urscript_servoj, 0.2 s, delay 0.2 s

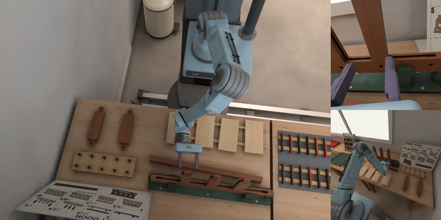R joints -14 62 -31 121 137 111 -15, 655 -59 130, 100 9 -3, 9 -99 9, 52. Torso joints 593. Base. Camera 940 -58 1287, -40 -8 -91, -14 99 -2
servoj([-0.2405, 1.0845, -0.5333, 2.1164, 2.3918, 1.9415, -0.2541])
rq_move(69)
set_torso([0.593])
set_base([0.000, 0.000, 0.0000])

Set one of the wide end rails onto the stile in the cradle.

servoj([-0.2474, 1.0901, -0.6702, 2.0816, 2.1111, 1.9598, -0.3763])
set_base([0.000, 0.000, -0.0002])
